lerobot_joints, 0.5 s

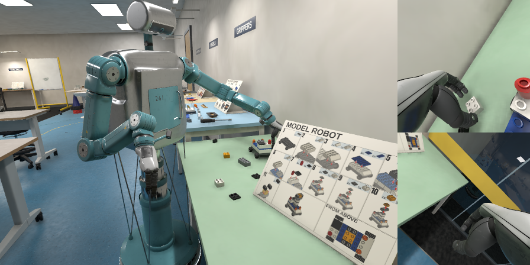R joints -9 13 0 137 -16 -96 45, 345 -328 102, 0 0 -100, 71 -70 0, 15, tips 15 26 124, 15 68 125, 7 44 74. L joints 39 55 -50 80 33 -49 52, 543 441 43, 0 0 -100, -94 -35 0, 48, tips 15 -15 124, 24 -78 125, 6 -79 125. Torso joints 330. Base. Camera 825 -777 458, -54 80 -27, 84 55 -4
{"right_j1.pos": -9.1, "right_j2.pos": 12.5, "right_j3.pos": -0.1, "right_j4.pos": 137.2, "right_j5.pos": -15.9, "right_j6.pos": -96.4, "right_j7.pos": 45.2, "right_grip.pos": 15, "right_thumb_x.pos": 14.9, "right_thumb_y.pos": 26.1, "right_thumb_z.pos": 124.2, "right_index_x.pos": 15.1, "right_index_y.pos": 67.7, "right_index_z.pos": 125.1, "right_middle_x.pos": 6.7, "right_middle_y.pos": 43.6, "right_middle_z.pos": 74.3, "left_j1.pos": 39.3, "left_j2.pos": 55.0, "left_j3.pos": -49.6, "left_j4.pos": 80.2, "left_j5.pos": 33.3, "left_j6.pos": -48.9, "left_j7.pos": 52.0, "left_grip.pos": 50, "left_thumb_x.pos": 15.3, "left_thumb_y.pos": -15.2, "left_thumb_z.pos": 124.3, "left_index_x.pos": 23.6, "left_index_y.pos": -78.2, "left_index_z.pos": 125.3, "left_middle_x.pos": 6.4, "left_middle_y.pos": -78.5, "left_middle_z.pos": 125.1, "t1.pos": 330.3, "forward.pos": 0.0, "left.pos": 0.0, "turn_left.pos": 0.0}

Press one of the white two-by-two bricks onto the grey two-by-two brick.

{"right_j1.pos": -9.1, "right_j2.pos": 12.5, "right_j3.pos": -0.1, "right_j4.pos": 137.2, "right_j5.pos": -15.9, "right_j6.pos": -96.4, "right_j7.pos": 45.2, "right_grip.pos": 15, "right_thumb_x.pos": 14.8, "right_thumb_y.pos": 25.6, "right_thumb_z.pos": 124.2, "right_index_x.pos": 14.8, "right_index_y.pos": 67.6, "right_index_z.pos": 125.3, "right_middle_x.pos": 6.6, "right_middle_y.pos": 43.7, "right_middle_z.pos": 74.5, "left_j1.pos": 38.2, "left_j2.pos": 52.8, "left_j3.pos": -49.9, "left_j4.pos": 76.9, "left_j5.pos": 31.3, "left_j6.pos": -46.4, "left_j7.pos": 52.4, "left_grip.pos": 32, "left_thumb_x.pos": 15.4, "left_thumb_y.pos": -23.6, "left_thumb_z.pos": 124.4, "left_index_x.pos": 23.6, "left_index_y.pos": -68.1, "left_index_z.pos": 125.3, "left_middle_x.pos": 6.3, "left_middle_y.pos": -68.8, "left_middle_z.pos": 125.1, "t1.pos": 330.3, "forward.pos": 0.0, "left.pos": 0.0, "turn_left.pos": 0.0}
